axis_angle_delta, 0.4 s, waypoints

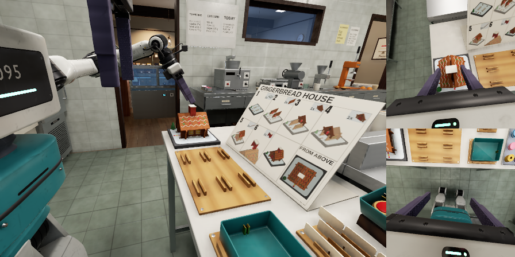R 303 35 1173, 0 0 -100, 0 -100 0, 128. L 495 473 1052, 50 6 -86, 12 -99 0, 64. Camera 382 -320 1193, 15 93 -33, 99 -16 2

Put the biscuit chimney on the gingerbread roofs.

right position: 0.0 0.0 0.0
left position: -3.0 0.5 2.0; rotation: 0.44 0.74 0.51 0.1; gripper: 12.8
